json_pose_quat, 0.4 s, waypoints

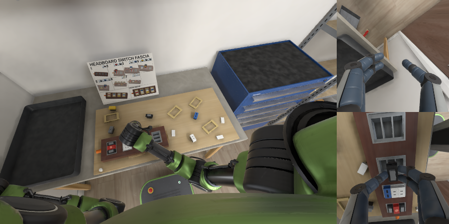R 396 78 92, -3 -2 -100, -100 0 3, 19, tips 0 -18 145, 12 18 146, -12 18 146. L 159 570 202, 2 24 -97, -75 64 14, 40, tips 0 29 146, 12 -28 147, -12 -28 147. Base. Head -14 59. Camera 98 -14 833, 50 -12 -86, -24 -97 0
{"right": {"position": [0.396, 0.078, 0.092], "rotation": [0.017, 0.707, -0.707, -0.002], "gripper": 0.019, "thumb": [0.000, -0.018, 0.145], "index": [0.012, 0.018, 0.146], "middle": [-0.012, 0.018, 0.146]}, "left": {"position": [0.159, 0.570, 0.202], "rotation": [0.061, -0.410, 0.904, 0.107], "gripper": 0.040, "thumb": [0.000, 0.029, 0.146], "index": [0.012, -0.028, 0.147], "middle": [-0.012, -0.028, 0.147]}, "base": [0.000, 0.000, 0.000], "head": [-0.243, 1.029]}

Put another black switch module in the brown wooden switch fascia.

{"right": {"position": [0.397, 0.077, 0.085], "rotation": [0.020, 0.707, -0.707, -0.001], "gripper": 0.004, "thumb": [0.000, -0.015, 0.144], "index": [0.012, 0.015, 0.145], "middle": [-0.012, 0.015, 0.145]}, "left": {"thumb": [0.000, 0.030, 0.146]}, "head": [-0.240, 1.029]}
